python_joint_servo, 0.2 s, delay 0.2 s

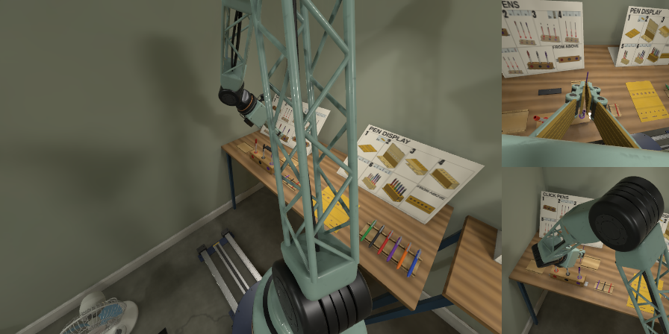R joints 19 24 123 -63 51 134, 536 -425 236, -18 -67 -72, -97 24 2, 2. Torso joints 7. Camera 45 157 684, 58 -47 -67, -63 -78 0
arm.servo_j([0.338, 0.421, 2.145, -1.104, 0.884, 2.340])
arm.gripper.move(0.002)
torso.move(0.007)

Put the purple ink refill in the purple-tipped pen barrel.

arm.servo_j([0.199, 0.514, 2.152, -1.192, 1.142, 2.612])
arm.gripper.move(0.000)
